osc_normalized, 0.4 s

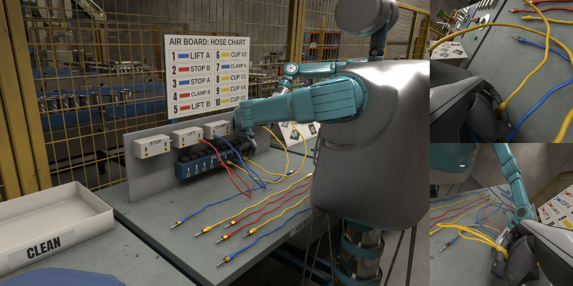R 499 -219 234, 2 1 -100, 1 100 1, 1, tips 18 35 105, 18 58 107, 7 45 63. L 559 -58 51, 22 28 -93, 1 96 29, 9, tips 18 -30 106, 19 -63 108, 6 -45 62. Base. Camera -265 934 541, 68 -67 -30, -70 -71 0

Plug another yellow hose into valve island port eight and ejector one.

[0.000, 0.000, 0.000, 0.000, 0.000, 0.000, 1.00, 0.000, 0.000, 0.000, 0.000, 0.000, 0.000, 0.000, 0.000, 0.000, -0.047, -0.004, -0.005, 0.000, 0.000, 0.000, 0.81, -0.006, -0.002, 0.009, -0.006, -0.008, 0.000, 0.000, 0.014, 0.068, 0.000, 0.000, 0.000]
